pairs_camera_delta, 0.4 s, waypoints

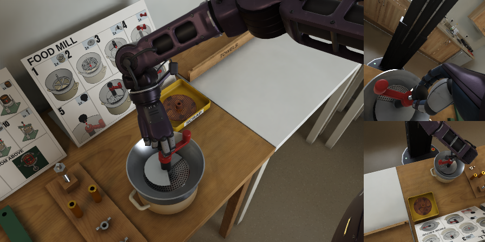R -41 51 689, 0 61 80, 39 73 -56, 28, tips 13 17 104, 20 57 105, 6 57 105, -9 36 47, -18 35 43. Base. Camera 804, 0 -61 -79

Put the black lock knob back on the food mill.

position x=+1 y=+2 z=+3 grip=-15 thumb thumb_x=+3 thumb_y=+27 thumb_z=-9 index index_x=-2 index_y=-17 index_z=-6 middle middle_x=+0 middle_y=-11 middle_z=-4 ring ring_x=+0 ring_y=-1 ring_z=+1 little little_x=+0 little_y=+0 little_z=+0 | base forward=+0 left=+0 turn_left=+0.0
